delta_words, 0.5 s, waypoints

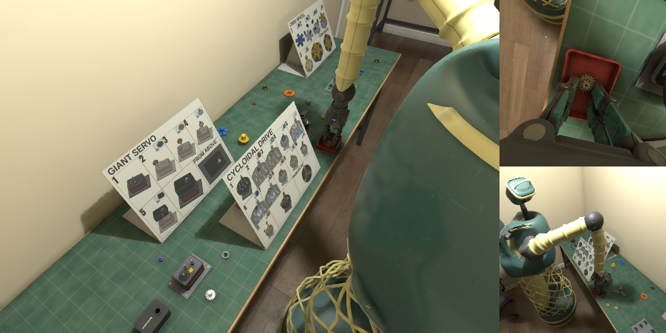R 341 852 932, 0 100 0, -86 0 51, 27. Base. Camera 880, 0 74 67, 100 1 0

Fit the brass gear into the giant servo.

R left 1 up 41 B500500500
